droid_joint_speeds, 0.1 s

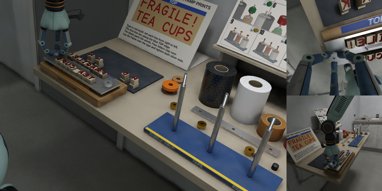R joints -22 16 120 -5 35 160, 357 152 64, 0 1 -100, -70 -71 0, 20, tips 0 -18 146, 15 9 145, -16 9 146. Torso joints 230. Base. Camera -232 -695 589, 66 50 -56, 66 -74 11

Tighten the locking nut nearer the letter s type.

[0.02, 0.01, -0.01, 0.01, -0.01, 0.04, 0.96, 0.000, -0.030, 0.010, 0.030, 0.020, 0.020, -0.030, 0.020, 0.020, 0.000, 0.000, 0.000, 0.00]
